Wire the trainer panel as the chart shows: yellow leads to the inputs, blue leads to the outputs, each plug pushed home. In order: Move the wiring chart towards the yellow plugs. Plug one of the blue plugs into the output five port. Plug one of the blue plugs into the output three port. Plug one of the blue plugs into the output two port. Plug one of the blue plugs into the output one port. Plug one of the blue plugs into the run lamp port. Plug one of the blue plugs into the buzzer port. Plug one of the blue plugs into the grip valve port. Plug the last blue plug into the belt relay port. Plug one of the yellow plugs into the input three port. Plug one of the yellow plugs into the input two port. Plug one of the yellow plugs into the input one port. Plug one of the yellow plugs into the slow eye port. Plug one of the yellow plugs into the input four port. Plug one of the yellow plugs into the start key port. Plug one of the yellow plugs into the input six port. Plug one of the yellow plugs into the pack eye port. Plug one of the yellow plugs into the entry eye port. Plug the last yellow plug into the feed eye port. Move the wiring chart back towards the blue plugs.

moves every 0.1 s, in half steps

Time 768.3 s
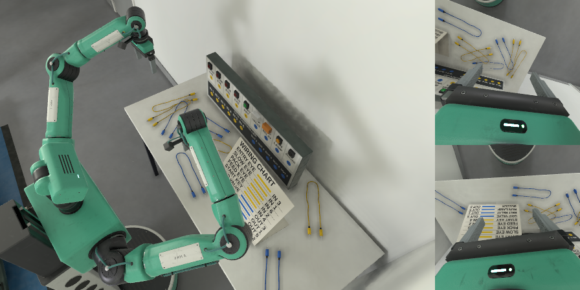C556 R481734391500600500436500577110e512720313 L423720504500600500436500577110e342706483

R499498497 L499498497
R505498496
R511500493e500496488
R529502486501500498500e497488468
R549502480502500497500e494480450
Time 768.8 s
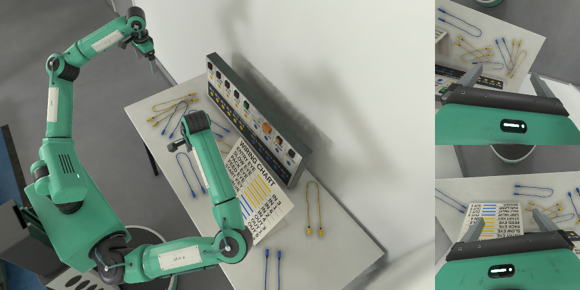C556 R486735389501600500436500577110e512719310 L423720504500600500436500577110e342706483

R566504473504500498500e491476439
R580504470504500498500e488472433
R586506466505500496500e482472434
R586506466503500495500e480472442
R585506468503500495500e486484455
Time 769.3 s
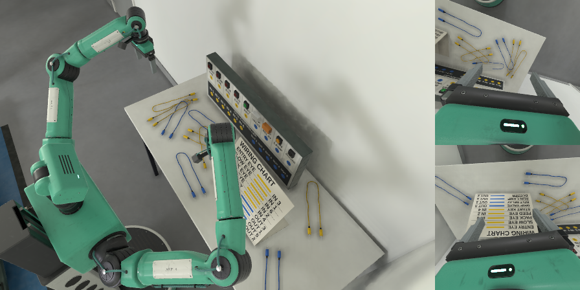C556 R507737382503600503436500577110e508712293 L423720504500600500436500577110e342706483

R587504469503500495500
R588506467503500495500
R590506468505502496500
R587506469503500495500e506518482
R585506468503500495500
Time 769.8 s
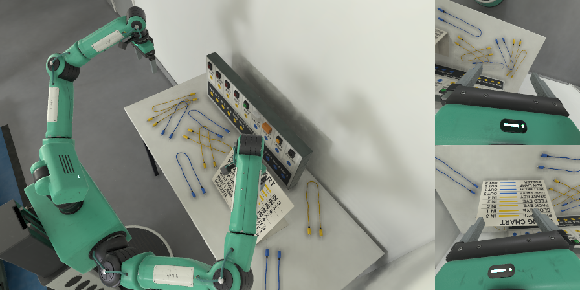C556 R531739374507600506436500576110e509716285 L424720504500600500436500577110e342706483

R585506468503500495500
R585506468503500495500
R585506468503500495500
R587504469503500495500e503508502
R585504468503500495500
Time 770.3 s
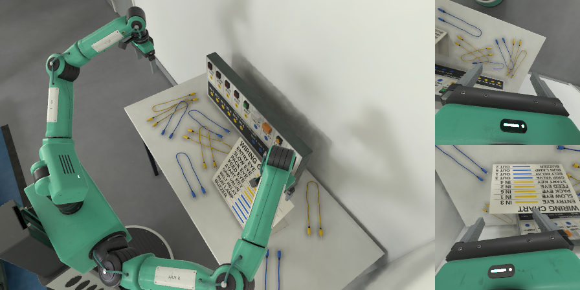C556 R552740366510599509436500576110e510720283 L424720504500600500436500577110e342706483

R584504470503502495500
R578506473503502495500
R569506477
R552504482502500497500
R532502488
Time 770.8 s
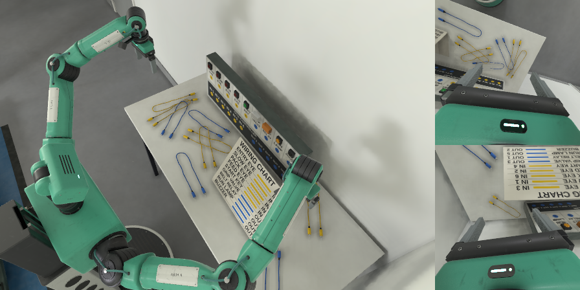C556 R573743360512599511436500577110e512722285 L424720504500600500436500577110e342706483

R516498493
hold
hold
hold
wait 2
R497496498
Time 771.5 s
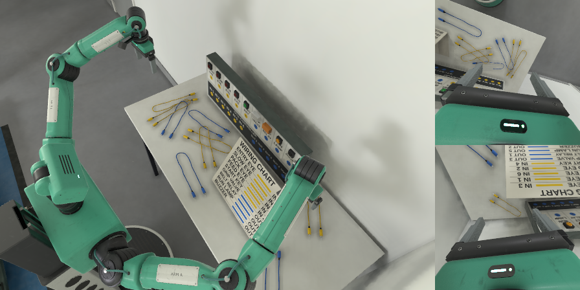C556 R574742359513599511436500577110e512722286 L424720504500600500436500577110e342706483

hold
R496496500
hold
hold
R497496498
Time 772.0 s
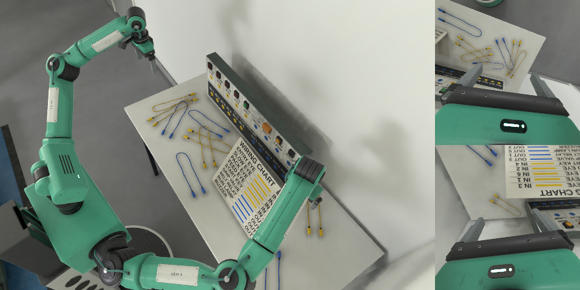C556 R574742359513599511436500577110e512722286 L424720504500600500436500577110e342706483

R497490498e498488503 L497490498e504492500
R497478498e498476503 L497478498e504480500
R498466499e501466505 L497466498e506468501
R498456499e501460505 L497456498e507460500
R498446499e501454510 L498446499e510454499
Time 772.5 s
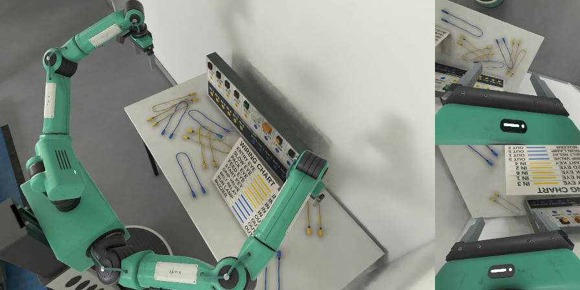C556 R574734359513599511436500577110e511715286 L423712504500600500436500577110e342700483

R497442498e501452510 L498444499e511452497
R497450498e500454507 L498450499e507454500
R498454499e501456505 L497452498e507456500
R498454499e500456507 L498454499e507456500
R497454501e500458507 L498456499e507458500
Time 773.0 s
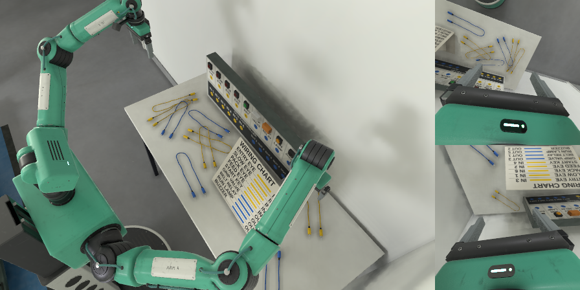C556 R574721359513599511436500577110e511703286 L424699504500600500436500577110e343687482

R497456498e501458505 L498458499e506458501
R497454498e501456505 L497454498e506456501
R497452498e501456505 L497452498e506456501
R498454499e501456505 L497454498e504456500
R498454499e501456505 L498456499e505456499
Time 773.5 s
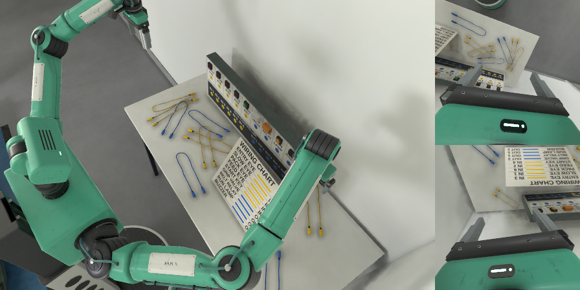C556 R574709359513599511436500577110e511691286 L423687504500600500436500577110e343676482

R498454499e500456507 L498454499e507456500
R496458500e501460505 L497460498e504460500
R497470498e502466501 L497472498e501466503
L496486500
R498494499
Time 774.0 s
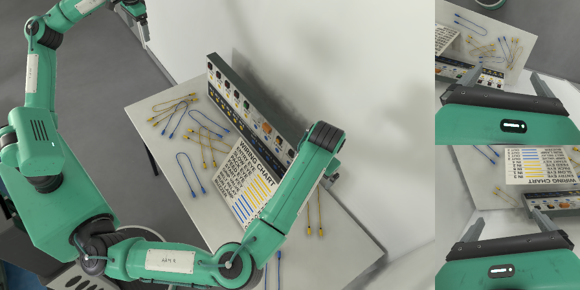C556 R574702359513599511436500577110e511682285 L423680504500600500436500577110e342666483

hold
hold
hold
hold
R496498500
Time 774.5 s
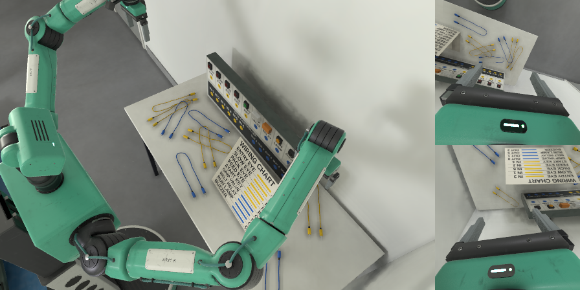C556 R574702359513599511436500577110e511682285 L423680504500600500436500577110e342666483

R495500504504500500500
R493502512508502502500 L498498499
R489504519509506505500
R485506526512508507500
R480508535517510510500e503504502
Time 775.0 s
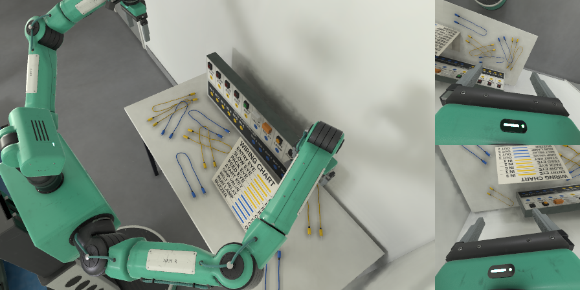C556 R572703363511598517439493579110e512683285 L423680504500600500436500577110e342666483

R476508542523512513500
R472508549525516517500e503508502
R467508553529518521500
R463502560532520525500e505514503
R459500564533524531500
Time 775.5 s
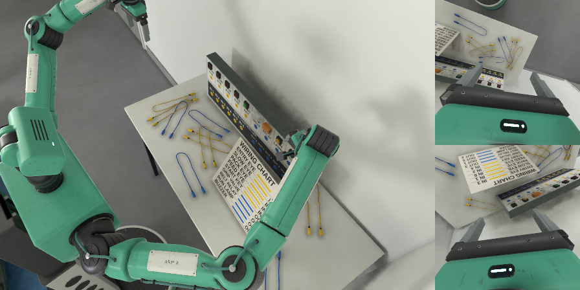C556 R564706378497591542458461582110e513686284 L423680504500600500436500577110e342666483

R452494567534526538500e506516501
R448488570537530544500
R447480569537532551500e505520499
R446474566537534560500
R449462565535536568500e505522499
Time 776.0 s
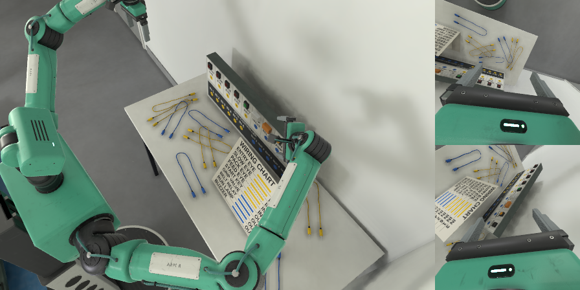C556 R551702397477566571508428569110e514691283 L423680504500600500436500577110e342666483

R452456560531536578500
R457450554529536586500e505522499
R464444546528536597500
R475438539525534605500e506526494
R489438531521530611500
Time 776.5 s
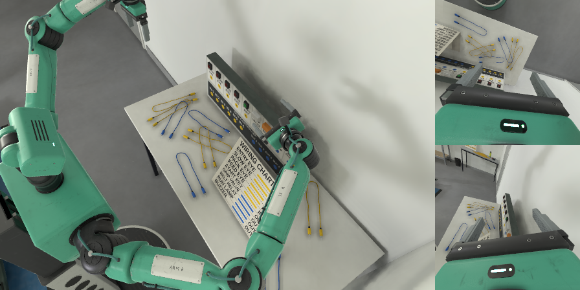C556 R543688410467520592581456539110e515697280 L423680504500600500436500577110e342666483

R502442524517528618500
R515450518515526626500
R531462511512522632500e503528490
R542476503511518638500
R551494499511514642500
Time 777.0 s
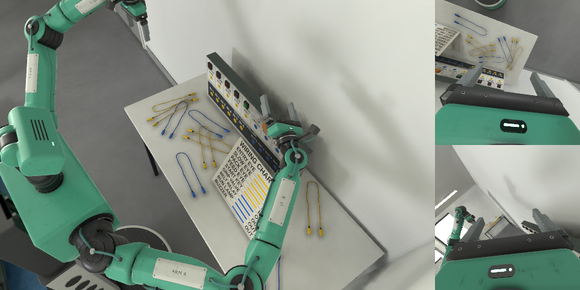C556 R550679414489480597576561521110e516703277 L423680504500600500436500577110e342666483

R558516499508512643500
R563536506506514642500
R563556515504516638500
R560572523501518634500
R556586527497522630500
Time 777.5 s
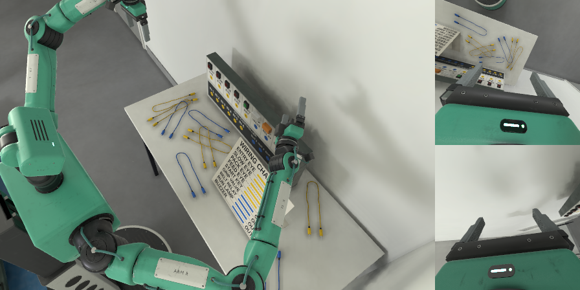C556 R567693417529489595465591521110e517707278 L423680504500600500436500577110e342666483

R545594526495528624500e507476541
R533602519495536622500e506478545
R522610510493542616500e504476546
R507610500494546612500e503470548
R492608491492550606500e501470547
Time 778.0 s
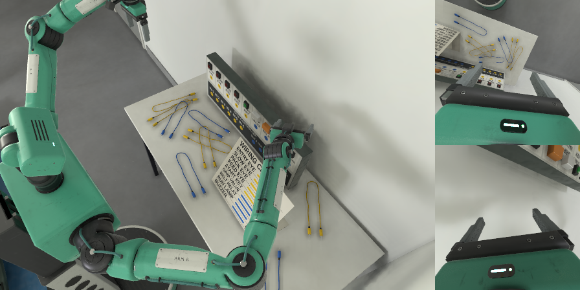C556 R574721421547538580412517544110e518701287 L423680504500600500436500577110e342666483

R479604481489556600500e499470546
R466598471486560593500e499472546
R455588465484564588500e497472545
R448578458482566580500e497474542
R442566453478566570500e495476541
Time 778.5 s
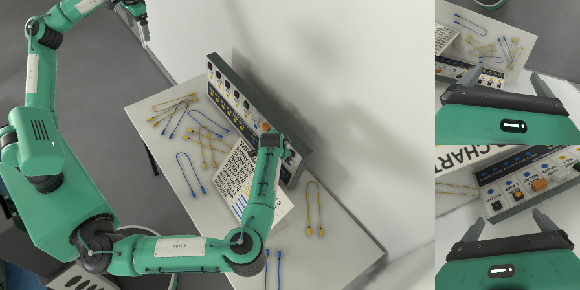C556 R564746412534582546459469586110e517694297 L423680504500600500436500577110e342666483

R436554447475566564500e495476541
R432542445472564557500
R430530446469564549500e494478538
R430518448468562544500
R435506449466558538500e491476536
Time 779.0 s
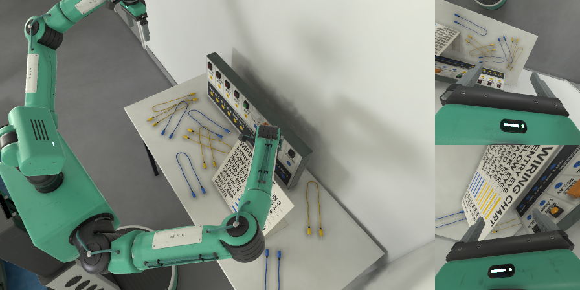C556 R546755398507599509526490596110e515687304 L423680504500600500436500577110e342666483

R437500450465554533500
R441492454464550526500
R443488458466546522500e492484530
R448482461468542519500
R453478466469536514500
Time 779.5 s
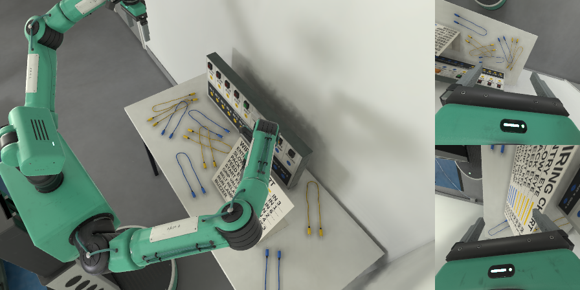C556 R531752387483596480563526573110e513682310 L423680504500600500436500577110e342666483

R460478470470532513500
R465478473473528510500e493490524
R470478476476524509500
R473478480480520507500
R477482484483516506500
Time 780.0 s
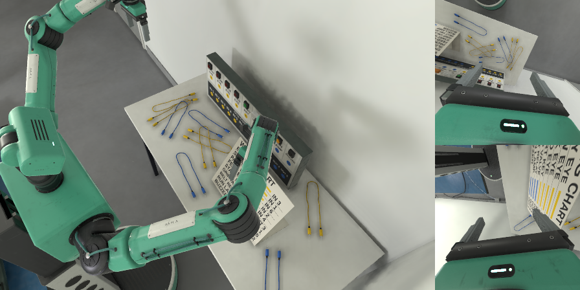C556 R523747381469588465574546549110e511679313 L423680504500600500436500577110e342666483

R482486487486512504500
R488490489489508503500
R492492493
R496496495497502501500
hold
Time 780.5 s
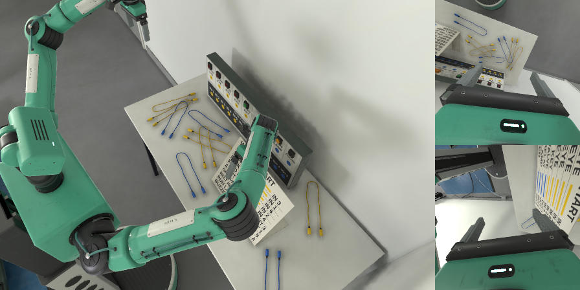C556 R521745380465585461576550542110e511678314 L423680504500600500436500577110e342666483

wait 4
R499498497
hold
hold
R499500497
L500500496
L507506492497500498500
R499498497 L520516486492502493500
L532528477487502490500
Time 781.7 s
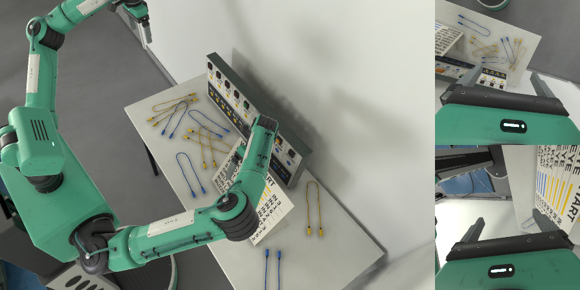C556 R521745380465585461576550542110e511678314 L426683502503600496436505577110e342667483

L542538467484502488500e515518511
L553548456477502484500
L561552445470500480500e516530516
L568558433464496479500
L573556422456492480500e519540520
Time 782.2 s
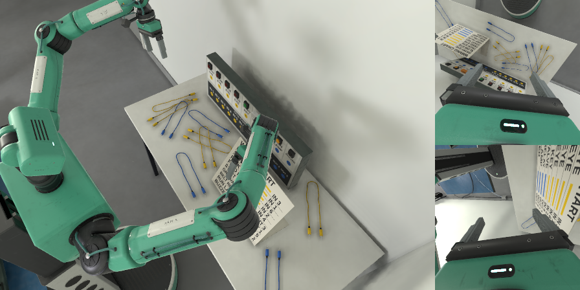C556 R521745380465585461576550542110e511678314 L440695491516595475438530573110e345674487

L574552411447488479500
L575542402438482480500e516552521
L571528400431476483500
L569510404424468488500e510558519
L564494412415462495500
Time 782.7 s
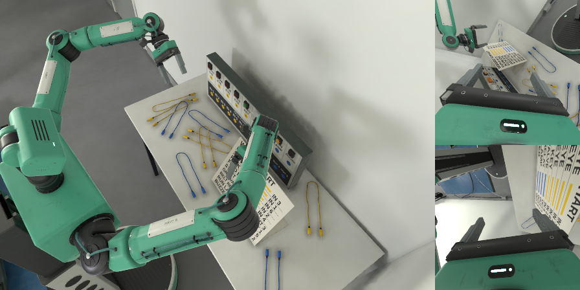C556 R521745380465585461576550542110e511678314 L462705464540559430435572524110e348687493

L562478427407456504500
L558462451401452515500e500558516
L555452476396450525500
L551452499391450534500
L546462524385452540500
